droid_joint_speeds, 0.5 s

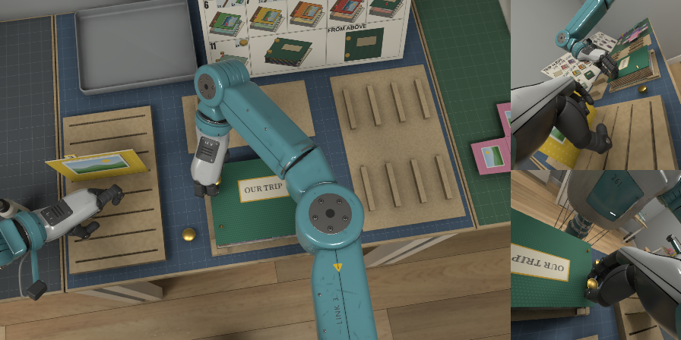R joints 99 10 -94 42 124 -102 -117, 552 -105 58, 0 0 -100, -87 49 0, 15, tips 15 32 124, 24 63 125, 6 61 125. L joints 104 55 -107 119 69 -20 23, 506 93 82, 12 -32 -94, -57 75 -33, 27, tips 16 -18 107, 16 -77 107, 6 -43 74. Torso joints 207. Base. Camera 275 -143 979, 29 -4 -95, -14 -99 0

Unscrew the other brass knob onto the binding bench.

[0.00, 0.00, 0.00, 0.00, 0.00, 0.00, -0.01, 0.79, 0.006, -0.035, 0.011, 0.003, 0.021, 0.005, -0.002, 0.022, 0.007, 0.00, 0.00, 0.00, 0.00, 0.00, 0.00, 0.00, 0.72, 0.000, 0.000, 0.000, 0.000, 0.000, 0.000, 0.000, 0.000, 0.000, 0.000, 0.000, 0.000, 0.000]
